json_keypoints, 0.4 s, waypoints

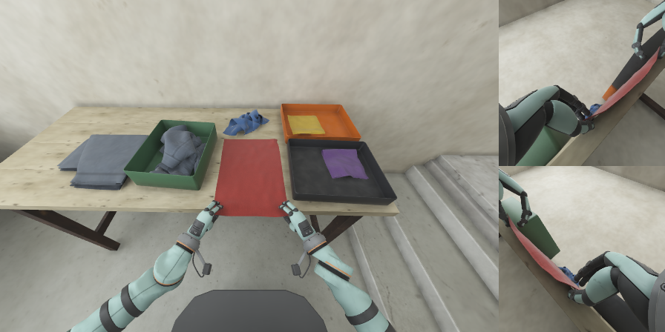R 406 -112 812, 72 36 -59, 53 26 81, 16, tips 13 22 105, 18 51 105, 4 51 105. L 408 102 811, 73 -36 -59, -53 26 -81, 10, tips 13 -28 105, 18 -50 106, 4 -50 105. Base. Head 0 40. Camera 163 0 1327, 65 0 -76, 0 -100 0
{"right": {"points": [318.9, -155.0, 882.6, 396.1, -116.6, 797.2, 415.3, -107.4, 826.3], "thumb": [12.8, 22.2, 104.7], "index": [17.7, 51.0, 105.2], "middle": [3.9, 50.8, 105.2]}, "left": {"points": [320.2, 144.3, 881.6, 399.7, 105.5, 799.2, 415.4, 97.9, 823.2], "thumb": [13.2, -27.7, 104.8], "index": [17.8, -50.1, 105.8], "middle": [3.6, -49.9, 105.4]}, "base": [0.0, 0.0, 0.000], "head": [0.000, 0.699]}

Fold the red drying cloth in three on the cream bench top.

{"right": {"points": [314.1, -154.7, 885.1, 393.6, -115.2, 803.2, 408.3, -108.1, 825.6], "thumb": [13.0, 29.0, 104.5], "index": [17.8, 49.4, 105.0], "middle": [3.9, 48.9, 104.2]}, "left": {"points": [316.3, 144.4, 883.5, 396.6, 105.2, 802.3, 410.8, 98.3, 824.1], "thumb": [12.2, -29.3, 104.6], "index": [17.8, -48.7, 105.2], "middle": [3.7, -48.9, 105.5]}, "base": [-0.1, 0.0, 0.000]}
